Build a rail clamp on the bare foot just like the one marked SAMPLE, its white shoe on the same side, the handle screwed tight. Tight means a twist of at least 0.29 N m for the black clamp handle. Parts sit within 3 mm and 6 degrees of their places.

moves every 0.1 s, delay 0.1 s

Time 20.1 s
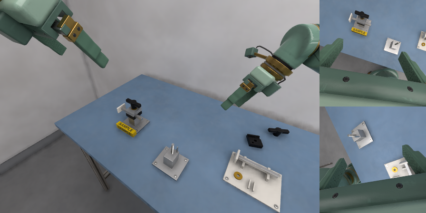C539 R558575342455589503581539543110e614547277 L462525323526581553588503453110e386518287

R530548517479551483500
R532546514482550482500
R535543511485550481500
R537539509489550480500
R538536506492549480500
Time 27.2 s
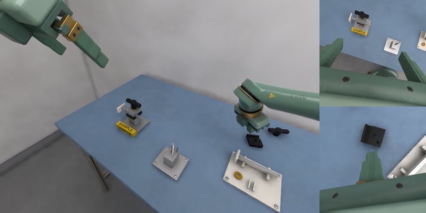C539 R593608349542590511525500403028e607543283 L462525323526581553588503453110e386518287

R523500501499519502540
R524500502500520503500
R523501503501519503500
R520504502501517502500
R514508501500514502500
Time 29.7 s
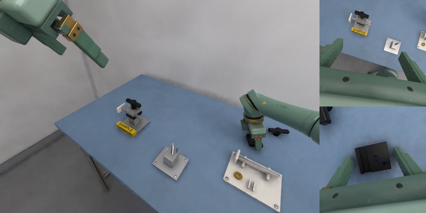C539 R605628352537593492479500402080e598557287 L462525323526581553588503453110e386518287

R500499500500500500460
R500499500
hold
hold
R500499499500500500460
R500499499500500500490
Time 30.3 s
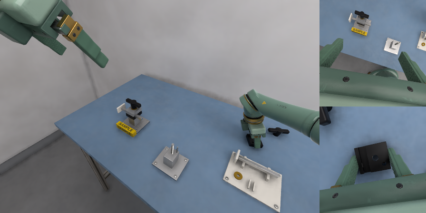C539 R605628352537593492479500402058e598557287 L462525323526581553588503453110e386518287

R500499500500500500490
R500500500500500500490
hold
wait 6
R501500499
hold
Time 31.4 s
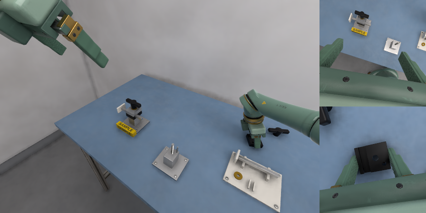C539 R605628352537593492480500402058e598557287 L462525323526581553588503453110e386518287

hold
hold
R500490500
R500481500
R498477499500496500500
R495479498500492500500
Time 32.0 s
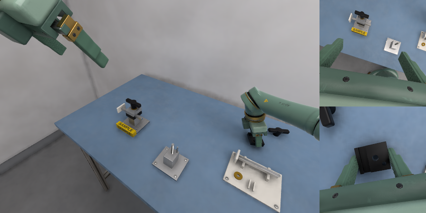C539 R605624352537593493480500402058e600553286 L462525323526581553588503453110e386518286

R491480498500487500500
R487480498500483500500
R484480497500480500500
R482482495500480501500
R480484495500481501500
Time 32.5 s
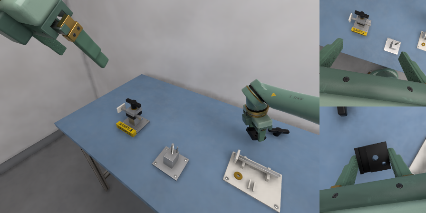C539 R599613351538593504509500400058e607546282 L462525323526581553588503453110e386518287

R479485495500481500500
R478486495500480500500
R477487495500480500500
R477488494499481500500
R478488494499481500500
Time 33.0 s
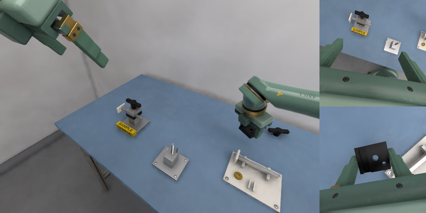C539 R588606348534592517543500410058e610541280 L462525323526581553588503453110e386518287

R477489494500480501500
R476489494500480501500
R476489494500481501500
R476490494500481500500
R475490494500480500500
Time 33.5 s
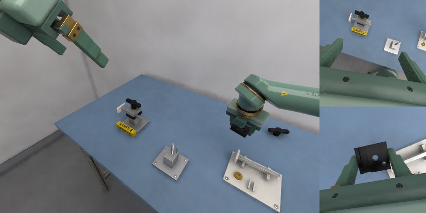C539 R575601345526593527572500431058e612538279 L462525323526581553588503453110e386518287

R475490493500481500500
R476491493500481501500
R475492493500480501500
R475492493500481501500
R474492493500480500500
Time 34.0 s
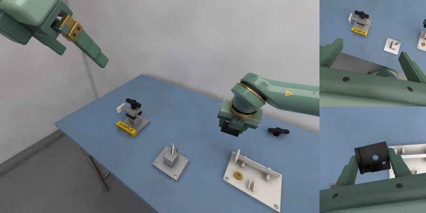C539 R562596342515593535592500460058e612536279 L462525323526581553588503453110e386518287

R475492493500480500500
R475492493500481500500
R475492492500481501500
R474493492500480501500
R474494492500480500500
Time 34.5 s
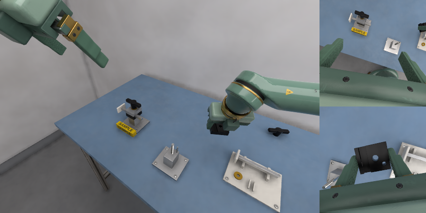C539 R549593338502593537600500495058e610535280 L462525323526581553588503453110e386518287

R474494492500481500500
R474494492500481501500
R474495491500480501500
R475495491500481500500
R475495491500481500500
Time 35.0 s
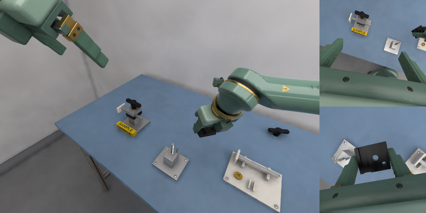C539 R535590334489593536595500531058e607534283 L462525323526581553588503453110e386518287

R474496491500481501500
R474497491500480501500
R474498491500480501500
R474499491500480500500
R475501491500481500500
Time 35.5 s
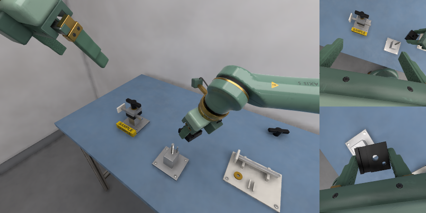C539 R522589329477593529578500562058e601534286 L462525323526581553588503453110e386518287

R478504491500482501500
R483507493501484501500
R489510495501488500500
R495513497500494500500
R498514498
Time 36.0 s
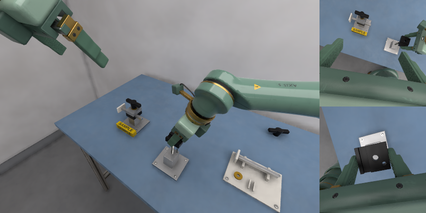C539 R513593326470593522558500581058e598537289 L462525323526581553588503453110e386518287

R500510499
hold
hold
hold
R497501503
R494504505
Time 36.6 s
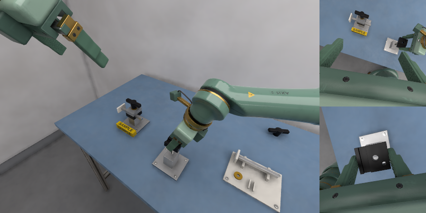C539 R512596326469593522558500581058e597539289 L462525323526581553588503453110e386518287

R495509504
R498511501
R500507500
hold
hold
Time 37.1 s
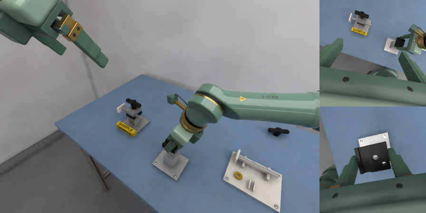C539 R511600327469593522558500581058e596542290 L462525323526581553588503453110e386518287

hold
R500500499
R499501499500501500500
R499503499
R500504499
R500504500
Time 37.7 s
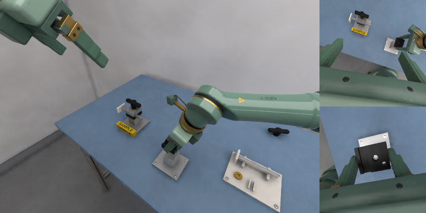C539 R511601327470593522559500581058e595542290 L462525323526581553588503453110e386518287

R500505500
R500505499
R500505499
R500505499
R500506499
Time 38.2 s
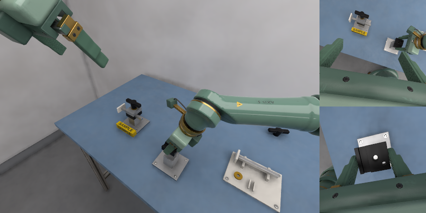C539 R510604327470593522559500581058e595544290 L462525323526581553588503453110e386518287

R500505499
R500505500
R500505500
R500506499
R500505499
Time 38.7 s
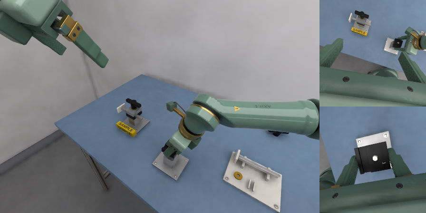C539 R510607327470593522559500581058e595546290 L462525323526581553588503453110e386518287

R500505499
R500505499
R500505499
R500505499e500500500
R500506499e500501500
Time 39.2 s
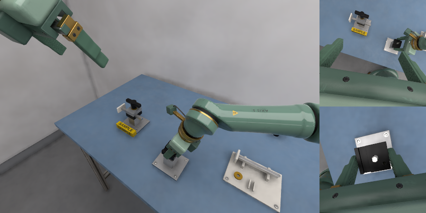C539 R510610327470593522559500581058e595547290 L462525323526581553588503453110e386518287

R500506499e500502500
R500505499
R500505499
R500505499
R500505499
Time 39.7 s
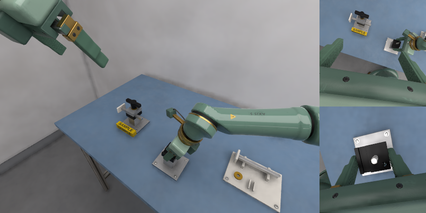C539 R510614327470593522559500581058e594549290 L462525323526581553588503453110e386518287

R500505499
R500506499
R500507499
R500500500500500500500
R500499500499500501500
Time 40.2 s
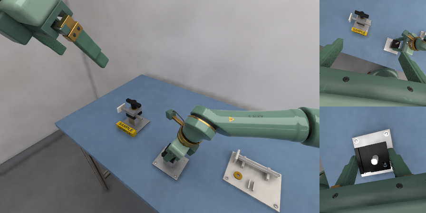C539 R511614328471593523559498581058e594549291 L462525323526581553588503453110e386518287

hold
hold
hold
hold
R500500499500500500522
hold
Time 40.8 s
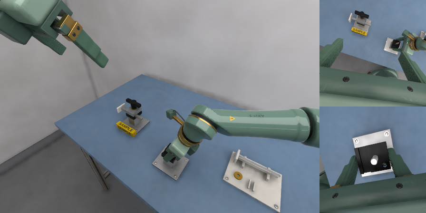C539 R510614327470593523559500581058e594549290 L462525323526581553588503453110e386518287

hold
hold
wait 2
R500490500
R503480500
R515474499
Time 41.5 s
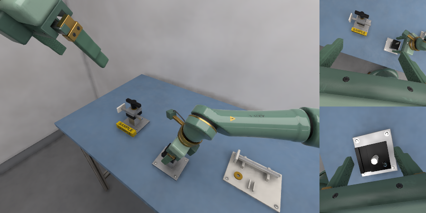C539 R511612327469593523559500581080e595547290 L462525323526581553588503453110e386518287

R530474497
R543479497
R551485497
R554490497
R554493497
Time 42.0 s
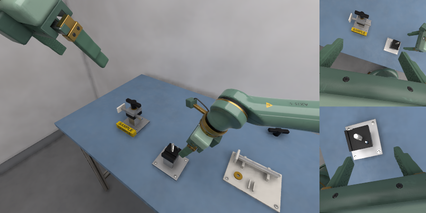C539 R530601326469592523559500581080e613541278 L462525323526581553588503453110e386518287

R555495497
R556497497
R555499497
R555501497
R555504497
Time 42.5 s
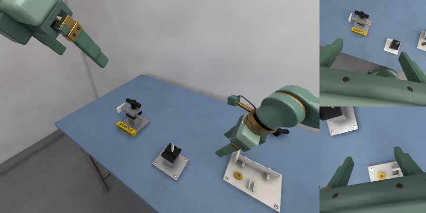C539 R558599325469592523559500581080e628541259 L462525323526581553588503453110e386518287

R554507497
R545513497499499499500e510501478
R536518498
R520519499500500499500
R507517499
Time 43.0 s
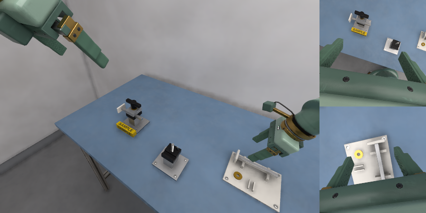C539 R582606324469593522558500582080e633543249 L462526323526581553588503453110e386518287

R500510500
hold
R500500500
hold
R500500500500500500460
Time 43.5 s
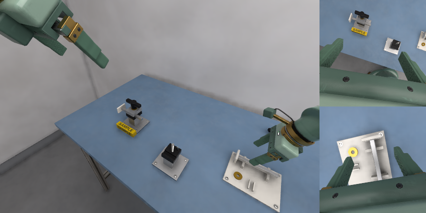C539 R583610324470593522558500581080e633544249 L462526323526581553588503453110e386518287

R497502501500500500460
R495506503500500500474
R495512503
R495517503
R496519502
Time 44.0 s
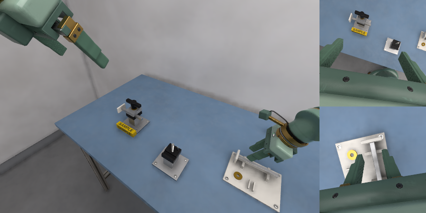C539 R581615325470593522558500581036e632546252 L462526323526581553588503453110e386518287

R498519501
R499516500
R500514499500501500500
R500509499
R500506499
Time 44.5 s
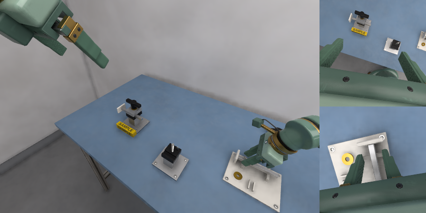C539 R580623326470593522559500581036e631549253 L462526323526581553588503453110e386518287

hold
hold
hold
R500500500500500500464
hold
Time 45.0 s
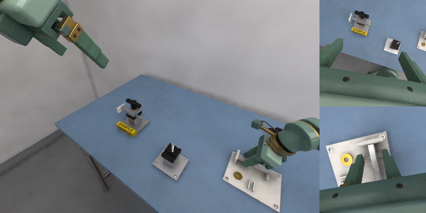C539 R580624326470593522559500581019e631550253 L462526323526581553588503453110e386518287

hold
hold
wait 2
R500490499
R498479500
R489468501
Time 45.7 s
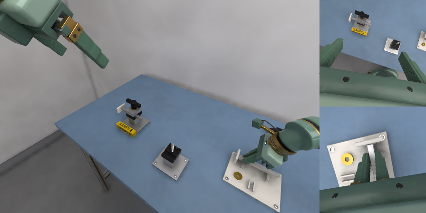C539 R580620326470593522559500581011e631548253 L462526323526581553588503453110e386518287

R476463501
R464465502e493485516
R455469503e488486524
R450474503e484489528
R448477502e480490530
